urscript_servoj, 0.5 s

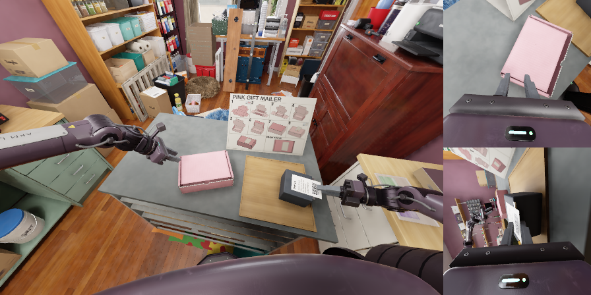R joints 105 107 -143 85 -28 67 -65, 335 -446 86, 46 82 -34, -17 -30 -94, 14. L joints 106 49 -123 101 -33 15 -103, 545 124 143, 21 -52 -83, -93 -36 -1, 30. Torso joints 790. Base. Head -9 49. Camera 132 -14 648, 65 -10 -75, -15 -99 0
servoj([1.8325, 1.8636, -2.4890, 1.4905, -0.4880, 1.1638, -1.1324]) # right
rq_move(223) # right
servoj([1.8474, 0.8636, -2.1544, 1.7631, -0.5845, 0.2672, -1.7960]) # left
rq_move(186) # left
set_torso([0.790])
set_base([0.000, 0.000, 0.0000])
set_head([-0.1485, 0.8508])

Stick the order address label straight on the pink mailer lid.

servoj([1.8285, 1.8645, -2.4825, 1.4929, -0.4911, 1.1640, -1.1304]) # right
rq_move(245) # right
servoj([1.8469, 0.8618, -2.1540, 1.7615, -0.5846, 0.2675, -1.7953]) # left
set_base([0.000, 0.000, -0.0003])
